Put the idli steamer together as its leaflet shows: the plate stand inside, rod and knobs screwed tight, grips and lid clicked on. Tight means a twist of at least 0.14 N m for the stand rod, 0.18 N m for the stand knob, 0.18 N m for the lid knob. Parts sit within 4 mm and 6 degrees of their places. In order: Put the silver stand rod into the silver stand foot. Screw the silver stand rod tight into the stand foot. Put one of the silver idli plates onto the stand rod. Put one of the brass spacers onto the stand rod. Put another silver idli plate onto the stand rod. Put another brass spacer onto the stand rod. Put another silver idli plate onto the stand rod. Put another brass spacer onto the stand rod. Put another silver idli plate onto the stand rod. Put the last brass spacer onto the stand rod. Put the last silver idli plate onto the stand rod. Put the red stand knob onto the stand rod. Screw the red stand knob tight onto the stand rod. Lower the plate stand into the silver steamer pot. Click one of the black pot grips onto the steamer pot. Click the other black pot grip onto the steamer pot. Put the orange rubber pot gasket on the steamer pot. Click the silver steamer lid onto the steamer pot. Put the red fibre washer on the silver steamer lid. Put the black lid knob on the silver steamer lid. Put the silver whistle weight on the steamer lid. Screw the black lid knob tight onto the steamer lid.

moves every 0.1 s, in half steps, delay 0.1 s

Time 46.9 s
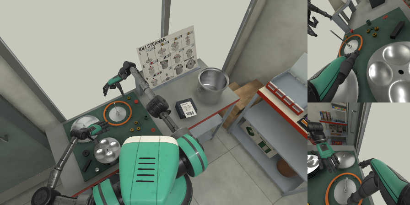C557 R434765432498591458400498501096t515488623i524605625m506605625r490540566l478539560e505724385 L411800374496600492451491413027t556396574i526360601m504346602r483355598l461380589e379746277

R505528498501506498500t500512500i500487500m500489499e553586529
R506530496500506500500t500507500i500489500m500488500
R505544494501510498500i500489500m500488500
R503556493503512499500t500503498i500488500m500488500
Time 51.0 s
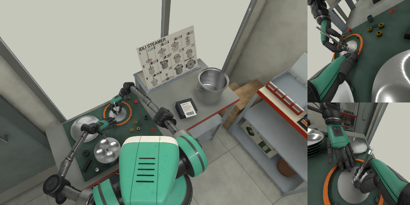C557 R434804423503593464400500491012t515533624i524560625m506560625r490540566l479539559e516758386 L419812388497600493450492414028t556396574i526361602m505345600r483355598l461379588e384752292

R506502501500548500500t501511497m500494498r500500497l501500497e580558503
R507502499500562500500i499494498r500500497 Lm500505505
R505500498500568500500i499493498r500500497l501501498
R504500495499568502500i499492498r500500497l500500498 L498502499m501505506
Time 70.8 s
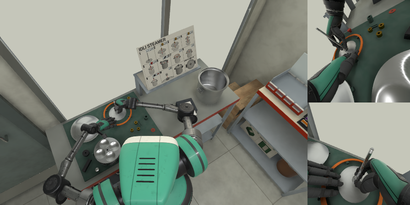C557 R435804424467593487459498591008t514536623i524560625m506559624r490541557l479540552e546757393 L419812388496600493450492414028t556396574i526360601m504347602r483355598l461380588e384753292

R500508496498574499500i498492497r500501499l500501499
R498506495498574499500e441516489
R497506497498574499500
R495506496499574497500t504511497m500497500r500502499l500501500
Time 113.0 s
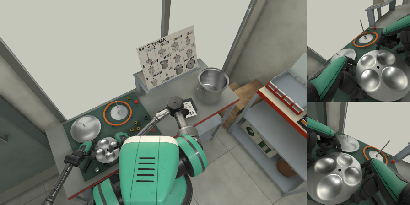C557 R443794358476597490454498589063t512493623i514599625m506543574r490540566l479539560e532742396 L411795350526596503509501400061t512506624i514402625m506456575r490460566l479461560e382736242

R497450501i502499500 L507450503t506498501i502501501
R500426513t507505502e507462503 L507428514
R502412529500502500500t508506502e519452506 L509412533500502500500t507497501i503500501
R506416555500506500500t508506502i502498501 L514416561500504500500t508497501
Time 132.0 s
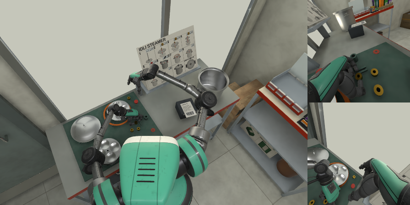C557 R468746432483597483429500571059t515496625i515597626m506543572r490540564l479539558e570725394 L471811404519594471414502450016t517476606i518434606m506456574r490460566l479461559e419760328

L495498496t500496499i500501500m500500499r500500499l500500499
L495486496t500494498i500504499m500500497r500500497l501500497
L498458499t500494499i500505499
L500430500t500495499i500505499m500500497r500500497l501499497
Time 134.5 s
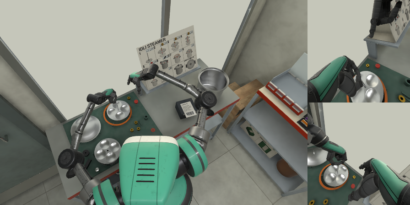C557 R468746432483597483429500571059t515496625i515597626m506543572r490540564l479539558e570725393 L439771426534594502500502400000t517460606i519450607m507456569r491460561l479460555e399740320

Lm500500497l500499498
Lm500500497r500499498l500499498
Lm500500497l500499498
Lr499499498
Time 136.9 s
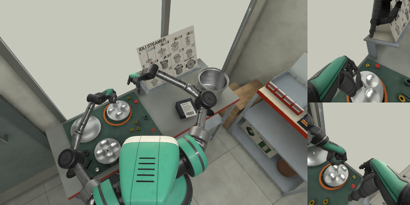C557 R468746432483597483429500571059t515496625i515597626m506543572r490540564l479539558e570725393 L439771426534594502500502400000t517460606i519450607m507455563r490457556l478458551e399740320

L546502471499542502500t500512501i498485501m499501507r500502506l501502505
L559522461497556501500t499516501i497481501m499502509r500502509l501502508e513514510
L566532456498564499500i498485501m500501508
L566534456498566499500t500507501m500500505r500500504l500501504
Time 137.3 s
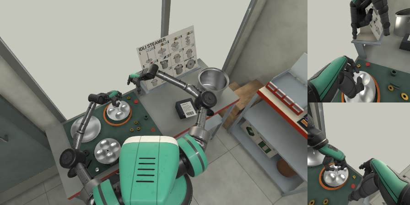C557 R468746432483597483429500571059t515496625i515597626m506543572r490540564l479539558e570725393 L448772420533594491471501404008t517470606i518436608m506457569r490460562l479460556e401742321

L568538456498566499500t500503500r500500502
L568548456500564500500
L562568460500558500500
L553586467498548499500
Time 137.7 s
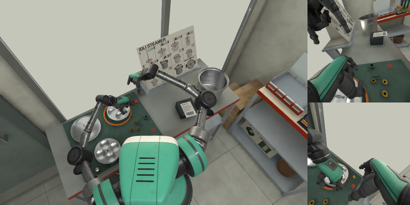C557 R468746432483597483429500571059t515496625i515597626m506543572r490540564l479539558e570725394 L462780410525594477430501428019t517477607i517429608m506457574r490460566l479461560e408747326

L535594476498534499500e536532512
L519590487500520500500
L510572493
L503548497
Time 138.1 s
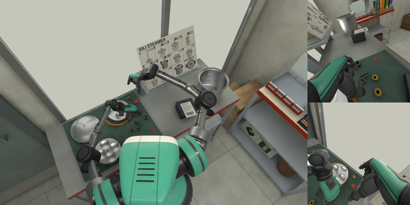C557 R468746432483597483429500571059t515496625i515597626m506543572r490540564l479539558e570725394 L470799404519594470414501449019t517477606i517429608m506457574r490460566l479461560e416754329

L500524500
hold
hold
hold
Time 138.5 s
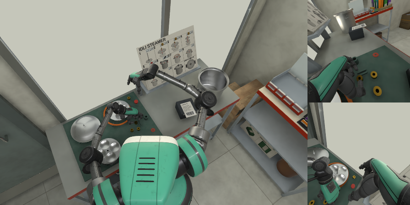C557 R468746432483597483429500571059t515496625i515597626m506543572r490540564l479539558e570725393 L470806404518594470413501450019t517477606i517429608m506457574r490460566l479461560e417757328

hold
L498516499
L498532499
L500536500
L499530502
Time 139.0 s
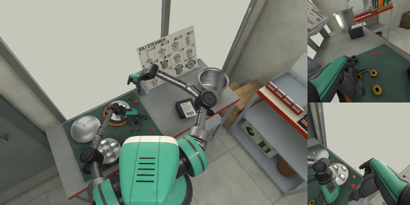C557 R468746432483597483429500571059t515496625i515597626m506543572r490540564l479539558e570725394 L470809404518594470414501450019t517477606i517429608m506457574r490460566l479461560e418759328

L500518500
L496514498499500502500
L496512498i499498502
Li498497503
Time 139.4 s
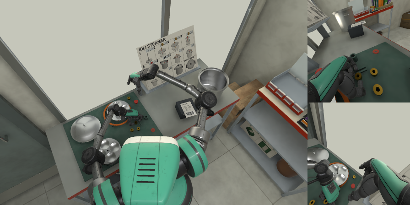C557 R468745432483597483429500571059t515496625i515597626m506543572r490540564l479539558e570725393 L470812404519594471413502450018t517477606i518431606m506457574r490460566l479461560e419760328

Lt500498500i499499503
Lt500495500i499503503
Li500503502
Lt501496500i500503502
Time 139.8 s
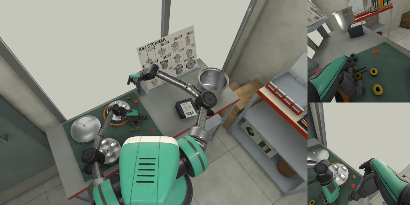C557 R468746432483597483429500571059t515496625i515597626m506543572r490540564l479539558e570725393 L471812404519594471413502450015t517474607i517432606m506457574r490460566l479461560e419760328

Lt500502500i500503502
hold
Li500504501
Li500504501
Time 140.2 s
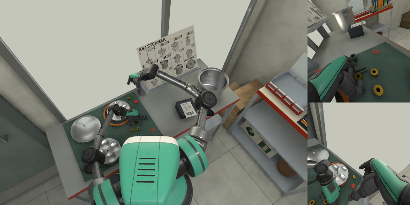C557 R468746432483597483429500571059t515496625i515597626m506543572r490540564l479539558e570725393 L471811404519594471413502450016t517476607i518433606m506457574r490460566l479461560e420760328

hold
L494510495
L494508495i500503502
L495500498i500503502
L495488498i500504501
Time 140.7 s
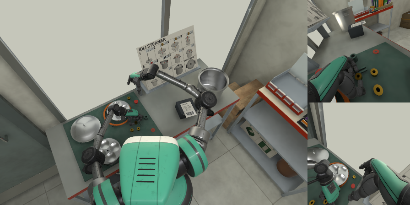C557 R468746432483597483429500571059t515496625i515597626m506543572r490540564l479539558e570725394 L471811404519594471413502450015t517476607i518435607m506457574r490460566l479461560e419760328

L497464497t500497499i499500500
L501434498t500494498i500502498m500500498r500500498l500499498
L500406500t501492498i501504498m500500497r500500497l501500497e480458504
L500386500t500497501i500504501m500500501r500500501l500500501e480448506
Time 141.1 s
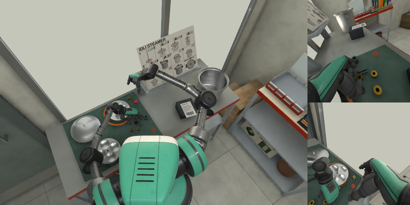C557 R468746432483597483429501571059t515496625i515597626m506543572r490540564l479539558e570725394 L470804404518594470413501450011t517473606i518437607m506456574r490460566l479461559e417757328

L494378504501494498500t500497501i500503501m500500502r500500502l500500502e478448505
L484380510501486498500t500498501i500504501e478450501
L466392522501468498500t500497500i500505500
L447408533500450500500t500496500i500505500
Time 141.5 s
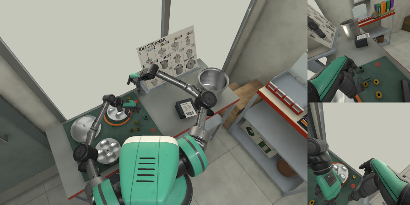C557 R468746432483597483429500571059t515496625i515597626m506543572r490540564l479539558e570725394 L468776406521594473418502443002t517467606i518443608m506457574r490460566l478461560e410744329

L435438541500440500500t500496500i501505500
L429466545500434500500t500496500
L426488546501432498500t500497500
L428498546501432498500t500497500e470486475
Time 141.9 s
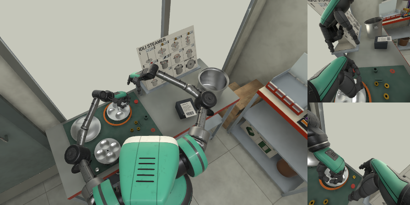C557 R468746432483597483429500571059t515496625i515597626m506543572r490540564l479539558e570725394 L456766414529594482445501416000t517463606i519448608m506457574r490460566l478461560e405740325

L432502544500434500500t500496500i500501500e476482480
L440506541500440500500t500495500e484486486
L459520527500458500500t500499499i500502499
L480530515502480501500t501497497i501505497m500500499r500500498l500500499
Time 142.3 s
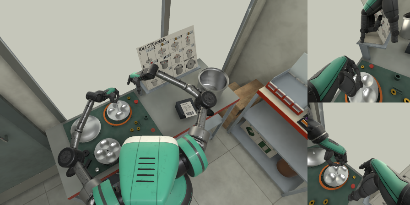C557 R468746432483597483429501571059t515496625i515597626m506543572r490540564l479539558e570725394 L440766425535594499494502400000t517460607i519448609m506457574r490460566l478461560e399737321

L494526504501494503500t501495496i501507496m500500497r500500497l501500497
Lt501493496r500500497
Lm500500497r500500497l501499497
L501500498500500500500m500500497r500500497l501500497
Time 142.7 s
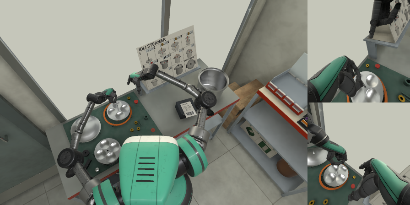C557 R468746432483597483429501571059t515496625i515597626m506543572r490540564l479539558e570725394 L439770426534594501499502400000t517460606i519450607m506457572r490460564l479461557e399739320

Lm500500497r500500497l500500498
Lm500500497r500500497l500500498
L500500500m500500497r500500497l500500498
Lm500500497l500499498
Lm500500497r500499498l500499498
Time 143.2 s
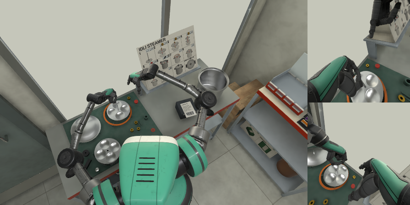C557 R468746432483597483429500571059t515496625i515597626m506543572r490540564l479539558e570725394 L439770426534594501499502400000t517460606i519450607m506456567r490460559l479460553e399739320

Lm500500497
Lm500499498l500499499
Lr499499499l500499499
Lm500499499
Lr499499499
Lr500498499
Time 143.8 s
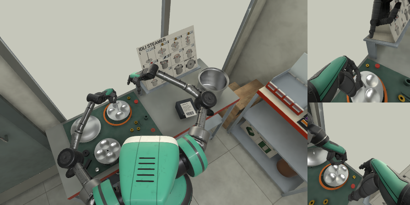C557 R468746432483597483429500571059t515496625i515597626m506543572r490540564l479539558e570725394 L439770426534594501499502400000t517460606i519450607m507455563r490457556l478458551e399739320

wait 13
L512492492500512500500t501496497i501503497m500500501r500500501
L526488481500526500500t500504500i499494500m500500502r500501502l501502502
L545502470500542500500t500513501i498483501m500501506r500501505l500501504
L559522461500556500500t499516502i497481501m500503509r500502505l500502505
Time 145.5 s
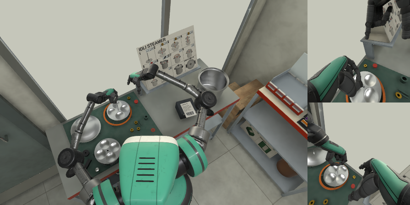C557 R468746432483597483429500571059t515496625i515597626m506543572r490540564l479539558e570725394 L441769424534594498490502400000t517460606i519448607m507455564r490457557l478459551e399739321

L568534456498564499500m500501509
L568536456497564501500t500507500r500500502l500500502
L568540456498564499500t500503499r500500502l501500502
L566548456500564500500t500501499r500500502e538520524
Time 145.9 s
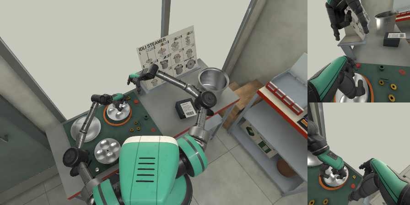C557 R468746432483597483429501571059t515496625i515597626m506543572r490540564l479539558e570725394 L456776414529594482444501417018t517477607i517429608m507457574r490459562l478460557e406746325

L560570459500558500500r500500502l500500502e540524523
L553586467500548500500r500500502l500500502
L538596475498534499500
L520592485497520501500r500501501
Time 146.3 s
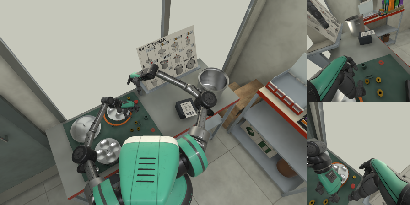C557 R468746432483597483429501571059t515496625i515597626m506543572r490540564l479539558e570725393 L469792405520594472416501445019t517477606i517429608m507456574r490459565l478461559e414753328

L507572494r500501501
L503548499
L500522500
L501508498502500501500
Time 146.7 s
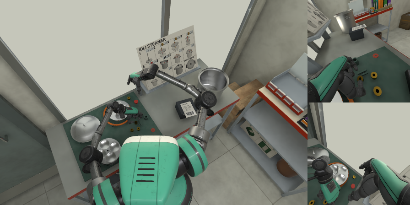C557 R468746432483597483429501571059t515496625i515597626m506543572r490540564l479539558e570725393 L470805404518593469413501450019t517477606i517429608m507456574r490460566l479461560e418757329

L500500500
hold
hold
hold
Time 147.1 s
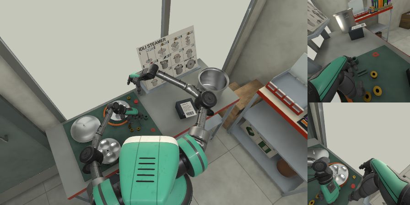C557 R468746432483597483429500571059t515496625i515597626m506543572r490540564l479539558e570725393 L470806404518594470413501450019t517477606i517429608m507456574r490460566l479461560e418757328

L485498489
L472498480
L468500479
L475498482
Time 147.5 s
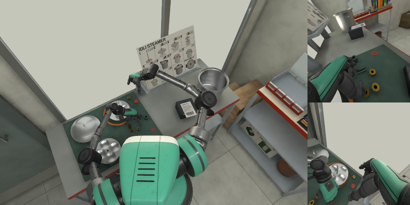C557 R468746432483597483429500571059t515496625i515597626m506543572r490540564l479539558e570725393 L466806401518594470413501450019t517477606i517429608m507456574r490460566l479461560e413758325

L487498490e484496491
hold
hold
hold
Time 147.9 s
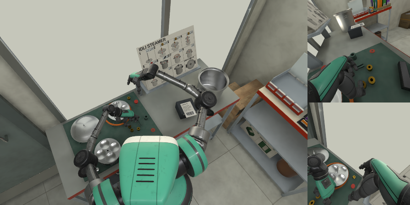C557 R468746432483597483429500571059t515496625i515597626m506543572r490540564l479539558e570725393 L464806400518594470413501450019t517477606i517429608m507456574r490460566l479461560e411758324

hold
L498502499
L485512489
L474524479
L477532483
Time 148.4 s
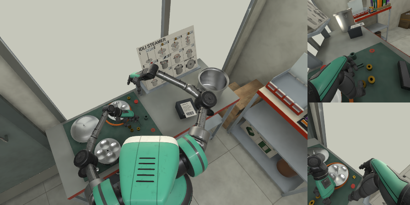C557 R468746432483597483429500571059t515496625i515597626m506543572r490540564l479539558e570725393 L462807398518594470413501450019t517477606i517429608m507456574r490460566l479461560e409759322

L487534490499500497500
L495524496
hold
L500504500
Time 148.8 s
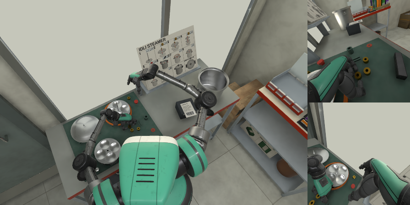C557 R468746432483597483429500571059t515496625i515597626m506543572r490540564l479539558e570725393 L460813396519594470413502450019t517477606i517429608m507456574r490460566l479461560e409762321

hold
Lt500499501i500502500
Lt501495501i501505500
L500504500499498502500t500495500
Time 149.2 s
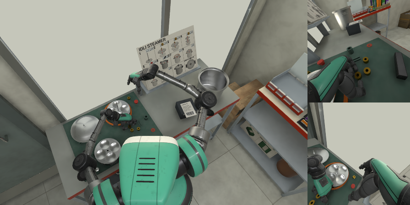C557 R468746432483597483429500571059t515496625i515597626m506543572r490540564l479539558e570725393 L460813396519594470413502450018t517477606i517430608m507456574r490460566l479461560e409762321

Li501505500
L500504500498500499500i501505500
Lt500498500i501505500
Lt500498500i500505500
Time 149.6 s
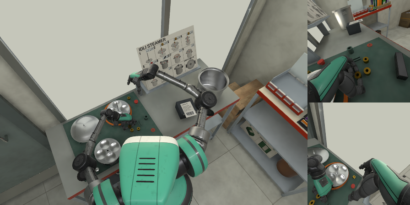C557 R468746432483597483429500571059t515496625i515597626m506543572r490540564l479539558e570725393 L460813396518594470414501450011t518473606i518436608m507456574r490460566l479461560e409761321

Lt500496500i500505500
Lt500499500i500502499
L498502499t500497499i501503498m500500498r500500498l500500499
L498498499t500495497i501505496m500500497r500500497l500500497
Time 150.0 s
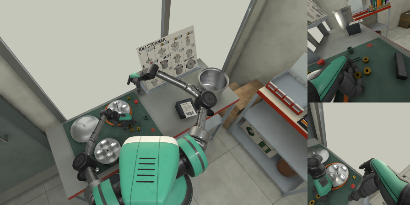C557 R468746432483597483429500571059t515496625i515597626m506543572r490540564l479539558e570725393 L460813396519594470414501450008t518471607i518439608m507456574r490460566l479461559e409762321

L501492498m500500497r500500497l501500497
L500482500t500494497i501508496m500500497r500500497
L500460500t500497499i501507498m500500497r500500497l501499498
L501436498t500498499i501506498m500500497r500500497l500500498
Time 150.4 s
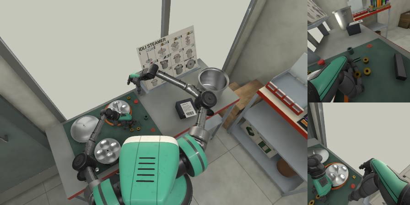C557 R468746432483597483429501571059t515496625i515597626m506543572r490540564l479539558e570725393 L459811396519593470414501450007t518469606i518438608m507456571r490460563l479461557e409761321

L501410498t500499499m500500497r500500497l500500498e480462504
L499388502m500500497r500499498l500499498e480450506
L493380506500494500500t499499499e481448507
L490380513501486498500r499498500e487450505
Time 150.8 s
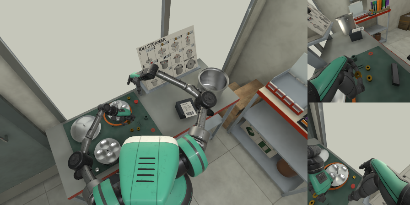C557 R468746432483597483429500571059t515496625i515597626m506543572r490540564l479539558e570725394 L459790397519594470414501449007t518470607i518439609m507456566r490459559l479460554e404751322

L478392529501468498500m500500501e485452500
L464408545500452500500l500500501
L455440554500440500500
L453466560500434500500
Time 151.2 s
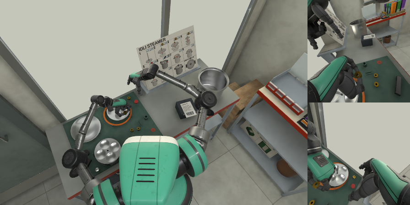C557 R468746432483597483429500571059t515496625i515597626m506543572r490540564l479539558e570725393 L454769404526594477431501428007t518470607i518439609m507456567r490458559l478459554e401742321

L452488562500432500500t500498498
L453496564500432500500t500497498i501507497m500499499r500500499l500500499
L455502561502436501500t500496498m500499498r500500498l500500498e493482497
L459508556502440501500i502508496m500499498r500499498e496482498
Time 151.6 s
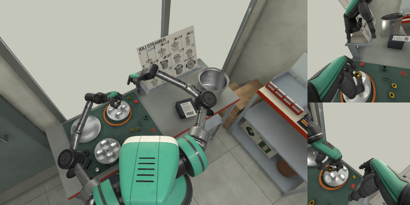C557 R468746432483597483429500571059t515496625i515597626m506543572r490540564l479539558e570725394 L444766418535593491473501404007t518470607i518439609m507456566r490458559l478459554e399738320

L471520540502456501500t500495497m500500498r500499498l500499498
L486530520502476501500i502509496m500500498r500499498
L495528506
Lt499497498i500507497
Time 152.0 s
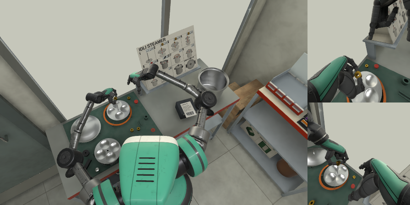C557 R468746432483597483429500571059t515496625i515597626m506543572r490540564l479539558e570725394 L439770426536593501499501400007t518469607i519439609m507455564r490457556l478458551e399739320

Lt499499499i500505498
Lm500500502r500501502l501501501
Li501506497l501501502
Lm500501503r500501502
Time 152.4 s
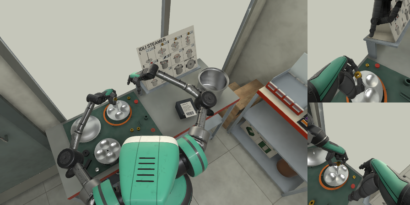C557 R468746432483597483429500571059t515496625i515597626m506543572r490540564l479539558e570725394 L439771426535594501499501400007t517470607i518439609m507455564r490457556l478458551e399739320

hold
hold
L501504498503500499500
L499510497505500498500
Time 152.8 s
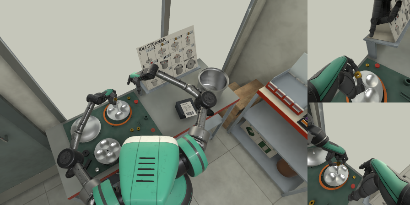C557 R468746432483597483429500571059t515496625i515597626m506543572r490540564l479539558e570725394 L439771426535594501499502400007t517470607i518439609m507456566r490458558l478459553e399739320

L496512498506500496500
L498512499506500496500
L498512499
L500512500
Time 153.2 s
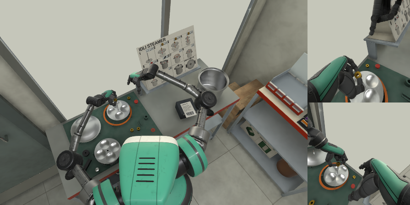C557 R468746432483597483429500571059t515496625i515597626m506543572r490540564l479539558e570725394 L439774426537593505499506400007t517470607i518439609m507456566r490458559l478459553e397742318

L500510500
L501510498
hold
L500502500
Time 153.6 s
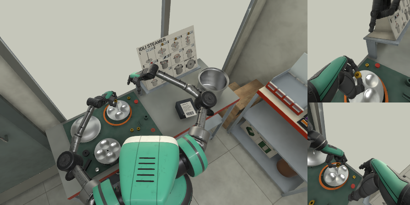C557 R468746432483597483429500571059t515496625i515597626m506543572r490540564l479539558e570725394 L439776426537593505500506400007t517470607i518439609m507456566r490458559l478459553e397743318

hold
hold
hold
L501520498
L501544498
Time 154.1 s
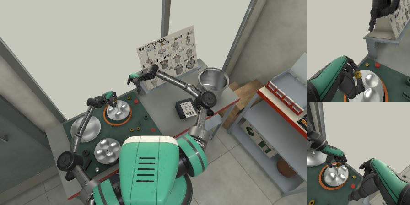C557 R468746432483597483429500571059t515496625i515597626m506543572r490540564l479539558e570725394 L439776426537593505500506400007t517470607i518439609m507456566r490458559l478459553e397743318

L500566500
L500576500
L500582500e508530497
L500578500
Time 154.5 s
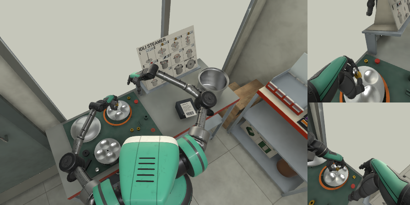C557 R468746432483597483429500571059t515496625i515597626m506543572r490540564l479539558e570725394 L439789426537593505499506400007t517470607i518439609m507456566r490458559l478459553e398749317

L500562500t500498498r500500501l501500501
L500542500i501505497
L500520500
hold
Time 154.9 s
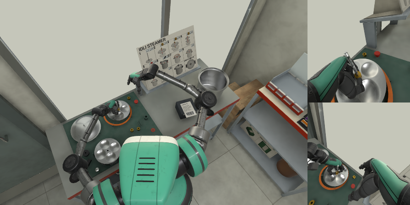C557 R468746432483597483429501571059t515496625i515597626m506543572r490540564l479539558e570725393 L439803426537593505499506400007t517470607i518439609m507456566r490458559l479459554e400754317

hold
hold
R494514475500504500500 L500502500498498499500t499499499i501505498
R486528449500510500500 L500498500t500499500i501502499
